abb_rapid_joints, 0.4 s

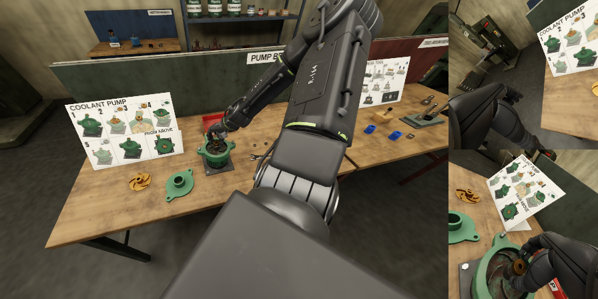R joints -9 126 -37 125 5 -12 119, 389 -429 136, 1 5 -100, 100 -9 1, 38, tips 13 14 105, 20 64 105, 5 64 105, -8 34 54, -18 33 48. L joints 103 37 -90 105 68 -81 69, 559 102 305, 0 0 -100, -100 0 0, 81, tips 13 10 103, 18 -89 104, 3 -90 105, -11 -90 102, -24 -88 86. Torso joints 749. Base. Head -56 48. Camera 98 -66 598, 38 -56 -74, -83 -56 0
T_ROB_R: MoveAbsJ [-9.0,126.0,-36.8,125.5,5.1,-12.4,118.8], vmax, fine, tool0;
T_ROB_R: g_MoveTo 38.1;
T_ROB_R: Set_thumb [12.8,13.5,104.7];
T_ROB_R: Set_index [20.2,64.2,105.0];
T_ROB_R: Set_middle [4.7,64.2,105.3];
T_ROB_R: Set_ring [-8.0,33.7,54.3];
T_ROB_R: Set_little [-17.8,33.0,48.1];
T_ROB_L: MoveAbsJ [103.4,37.3,-89.9,104.6,68.1,-81.3,69.0], vmax, fine, tool0;
T_ROB_L: g_MoveTo 80.6;
T_ROB_L: Set_thumb [12.6,10.3,103.3];
T_ROB_L: Set_index [17.7,-89.1,104.2];
T_ROB_L: Set_middle [3.3,-89.6,105.2];
T_ROB_L: Set_ring [-10.6,-90.1,102.1];
T_ROB_L: Set_little [-23.7,-87.9,85.7];
Set_torso [749.3];
Set_base [0.0,0.0,0.0];
Set_head [-55.6,47.6];

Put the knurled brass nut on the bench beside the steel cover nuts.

T_ROB_R: MoveAbsJ [-20.3,125.8,-19.3,133.8,38.7,-53.0,145.8], vmax, fine, tool0;
T_ROB_R: g_MoveTo 38.0;
T_ROB_R: Set_thumb [12.7,13.6,104.7];
T_ROB_R: Set_index [20.2,64.3,105.0];
T_ROB_R: Set_ring [-8.1,33.8,55.0];
T_ROB_R: Set_little [-17.8,33.0,50.3];
Set_head [-55.5,47.5];
